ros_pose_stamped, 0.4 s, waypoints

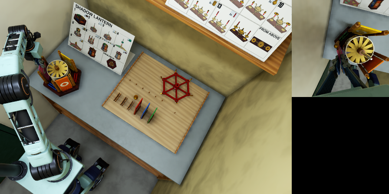R 405 419 186, -1 0 -100, 49 -87 0, 4. Base. Camera 156 -275 1321, 34 9 -93, 53 -84 12
pose: {position: {x: 0.4053, y: 0.4193, z: 0.1858}, orientation: {x: 0.968, y: 0.252, z: -0.005, w: 0.000}}
gripper: {position: 0.0038}
base: {forward: 0.0000, left: 0.0000, turn_left: 0.000}

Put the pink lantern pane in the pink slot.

pose: {position: {x: 0.4055, y: 0.4204, z: 0.1821}, orientation: {x: 0.968, y: 0.252, z: -0.005, w: 0.000}}
gripper: {position: 0.0000}
base: {forward: 0.0000, left: -0.0001, turn_left: 0.000}
